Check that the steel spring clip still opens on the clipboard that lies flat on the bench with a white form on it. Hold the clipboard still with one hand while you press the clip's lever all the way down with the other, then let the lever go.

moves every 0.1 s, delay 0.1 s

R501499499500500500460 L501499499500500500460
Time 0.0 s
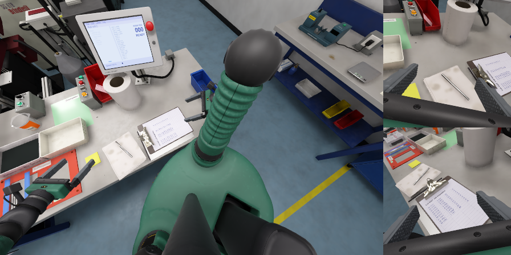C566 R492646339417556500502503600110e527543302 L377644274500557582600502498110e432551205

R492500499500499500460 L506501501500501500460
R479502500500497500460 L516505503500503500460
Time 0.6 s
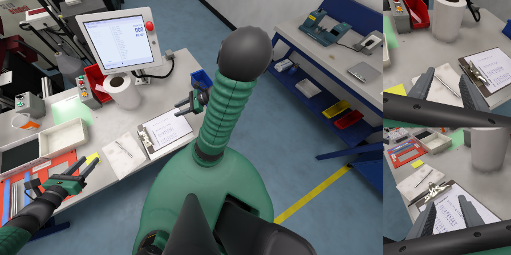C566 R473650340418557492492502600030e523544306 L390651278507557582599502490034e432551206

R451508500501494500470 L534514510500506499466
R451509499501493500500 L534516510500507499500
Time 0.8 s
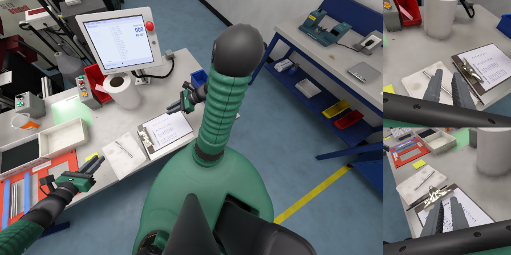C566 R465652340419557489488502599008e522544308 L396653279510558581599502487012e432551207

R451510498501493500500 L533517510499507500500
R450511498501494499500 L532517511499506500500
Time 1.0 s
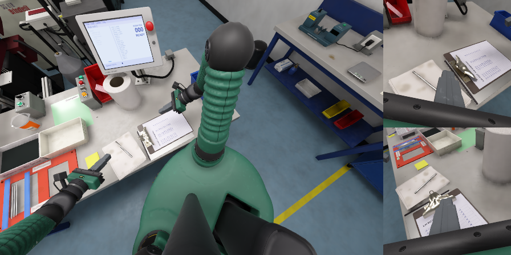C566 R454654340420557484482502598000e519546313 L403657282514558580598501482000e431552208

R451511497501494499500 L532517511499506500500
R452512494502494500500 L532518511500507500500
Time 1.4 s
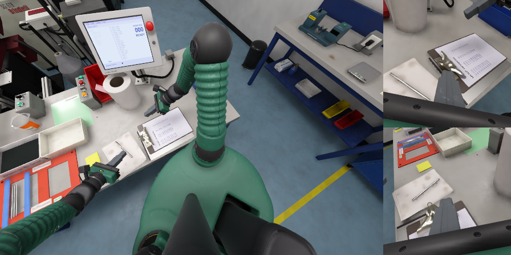C566 R433660338422558477472501596000e512551323 L416665287522558578596501472000e429554212

R457519484501494499500e480521524 L528520512499506500500
R463522477501494499500e477521521 L527521513499507500500
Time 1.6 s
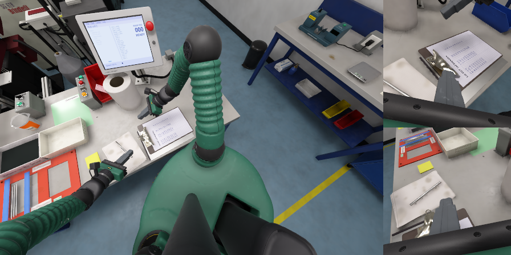C566 R423664336424559473468501595000e507555328 L423670290526558577595501468000e426557215

R475525469502494500500 L527522513500507500500
R490527462502494500500 L526523513500506500500
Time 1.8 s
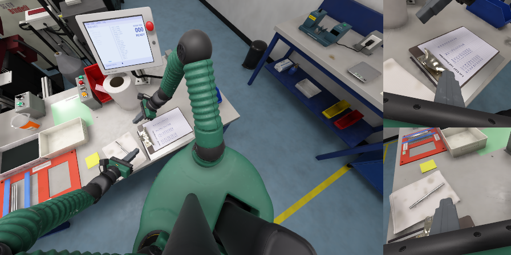C566 R416670330426559470463501593000e502560333 L428675293530559575593501463000e424560219

R504523461501494499500 L522521512499505500500
R513517466501495499500 L518518511499505500500
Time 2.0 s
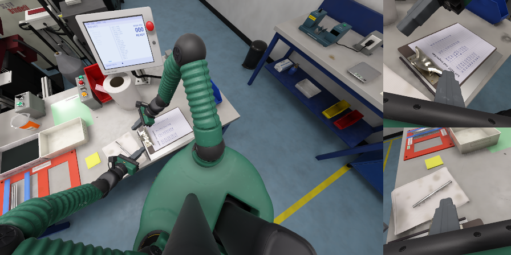C566 R416677320428560466458500591000e499565337 L435681297534559573591500458000e420566225

R513510478501497500500 L511511507500503500500
R507504490 L504504502
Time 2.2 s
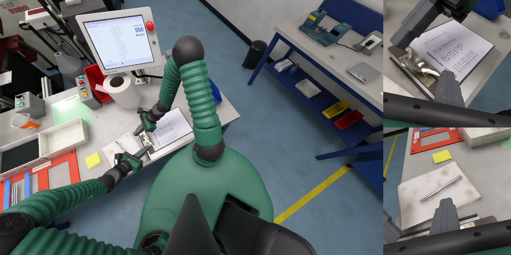C566 R418680315429560465456500590000e498566338 L437684299536559572590500456000e419568226

hold
hold
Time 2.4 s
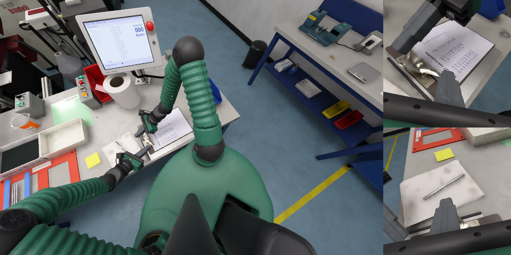C566 R418680314429560465455499589000e498567338 L438685299536559572590500456000e419570227

hold
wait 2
R501497498 L501497498
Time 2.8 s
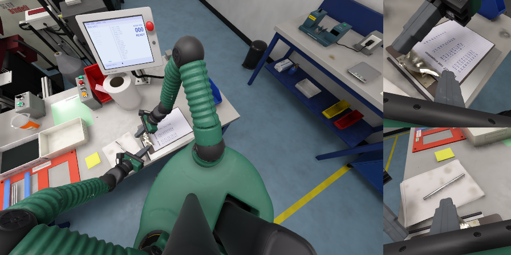C566 R418680314429560465455500589000e498567338 L437685299536559572590500456000e419570227

hold
hold
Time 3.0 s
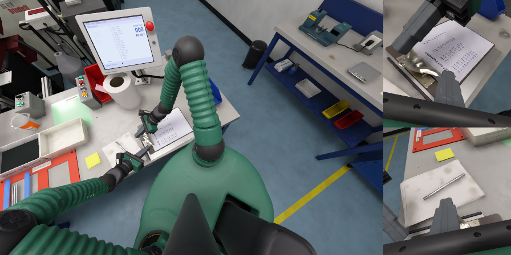C566 R419680314429560464455500589000e498567338 L438685299536559572590500456000e419569227

L500498498
hold
R500501499 L500502499
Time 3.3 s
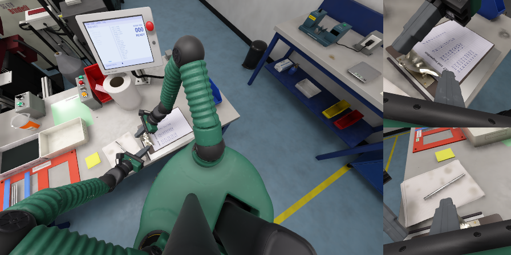C566 R419680314429560465455500589000e498567338 L438684299536559572590500456000e419569227

R500509499499499500500 L500516499
R500516499 L500529499
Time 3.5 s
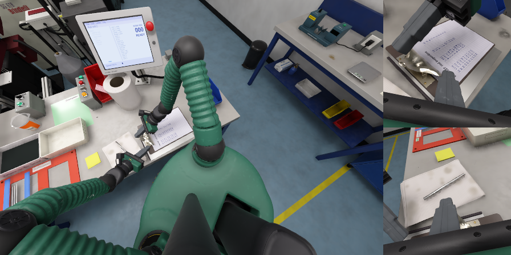C566 R418682315429560464455500589000e497569340 L437687299536559572590500455000e417572229

R499516499 L500530500
R500511499 L500525499
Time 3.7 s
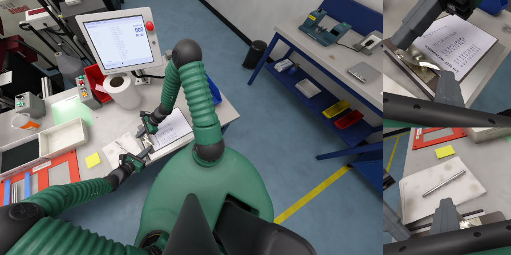C566 R418685314429560463454501589000e497571341 L437693299536559572590500455000e415575230

R501508498 L500517498
R501506498 L501511498
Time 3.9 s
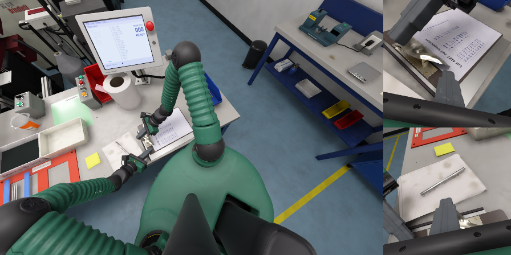C566 R419687314429560463454501589000e497573343 L438698299536559572589500455000e413581231

R501505499 L500506499
R501505499 L500505498
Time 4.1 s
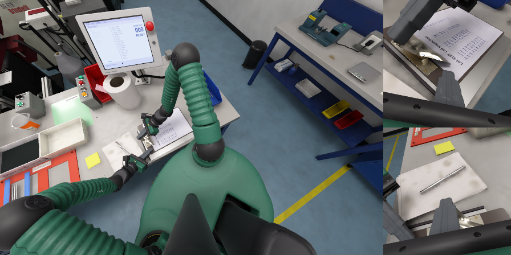C566 R418689314429560463454500589000e496575344 L437700300536559573589500455000e411583232

R499507499
R497508498
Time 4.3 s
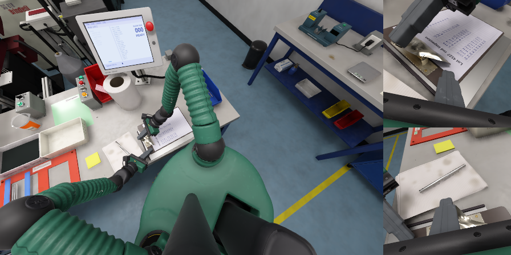C566 R418690314429560463454500589000e495576345 L437700300536558573590501455000e410584232

R497509498
R496509498
